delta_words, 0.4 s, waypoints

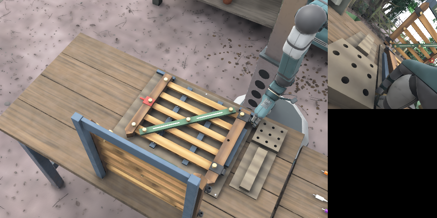R 403 1371 774, -19 97 -15, -67 -24 -70, 0, tips 16 36 124, 17 55 126, 6 44 66. Base. Camera 1397, 0 85 53, 100 0 0

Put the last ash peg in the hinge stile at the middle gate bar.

R right 4 up 12 away 8 tipaway 0t501509497i501490496m500501496 B500500500
